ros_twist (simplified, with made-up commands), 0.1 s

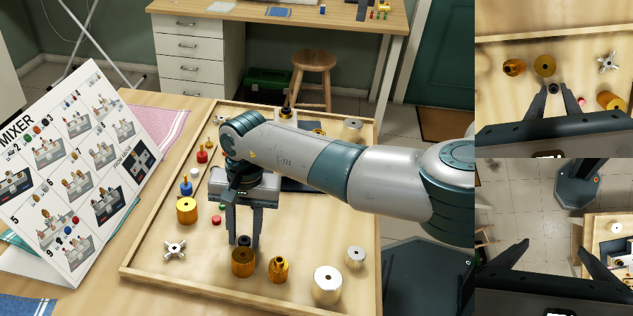R 476 -214 264, 0 0 -100, 0 100 0, 128. L 524 551 28, 0 0 -100, 97 26 0, 37. Base. Camera 300 1063 687, 33 -71 -63, -91 -42 0

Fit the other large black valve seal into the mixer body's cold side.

right_twist: {linear: {x: 0.000, y: 0.000, z: 0.000}, angular: {x: 0.00, y: 0.00, z: 0.00}}
right_gripper: {position: 0.128}
left_twist: {linear: {x: 0.000, y: 0.000, z: 0.000}, angular: {x: 0.00, y: 0.00, z: 0.00}}
left_gripper: {position: 0.018}
cmd_vel: {linear: {x: 0.000, y: 0.000}, angular: {z: 0.00}}
